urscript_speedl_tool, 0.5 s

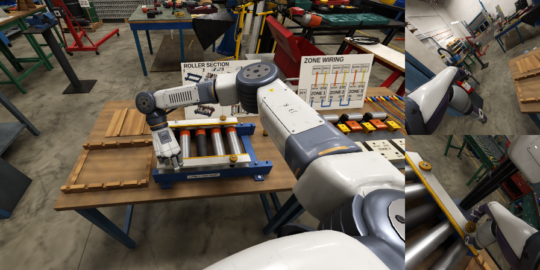R -101 518 363, -1 100 -1, 47 0 -88, 39, tips 15 20 124, 24 74 125, 6 74 125, -10 40 66, -21 39 60. L -530 169 88, -19 91 38, 41 42 -81, 96, tips 15 12 123, 21 -106 124, 4 -106 125, -13 -107 122, -28 -104 102. Base. Camera 652, 0 72 69, 100 0 0

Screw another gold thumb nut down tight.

speedl(in_tool([-0.002, -0.001, 0.000, 0.00, 0.00, -0.29]), a=5) # right
rq_move(154) # right
set_thumb([0.001, 0.003, 0.000]) # right
set_index([0.000, -0.002, 0.000]) # right
set_middle([0.000, -0.003, 0.000]) # right
set_ring([0.000, 0.000, 0.000]) # right
set_little([0.000, 0.000, 0.000]) # right
speedl(in_tool([0.000, 0.000, 0.000, 0.00, 0.00, 0.00]), a=5) # left
rq_move(0) # left
set_thumb([0.000, 0.000, 0.000]) # left
set_index([0.000, 0.000, 0.000]) # left
set_middle([0.000, 0.000, 0.000]) # left
set_ring([0.000, 0.000, 0.000]) # left
set_little([0.000, 0.000, 0.000]) # left
set_base([0.000, 0.000, 0.000])
